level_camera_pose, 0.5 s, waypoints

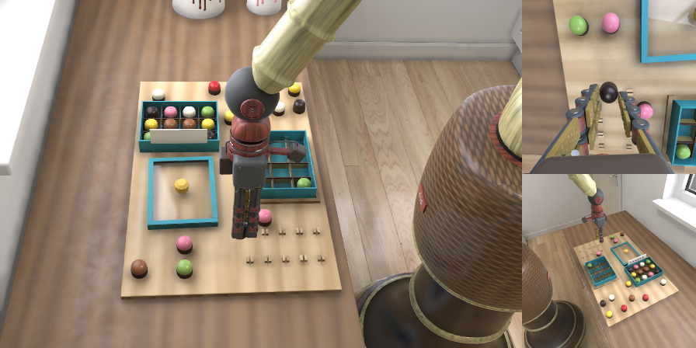R 28 846 657, 0 100 -9, -8 9 99, 27. Base. Camera 1722, 5 74 67, 100 -7 0
R507712414500600491492509599027 B500500500

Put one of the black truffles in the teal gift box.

R516711444502597474492526596025
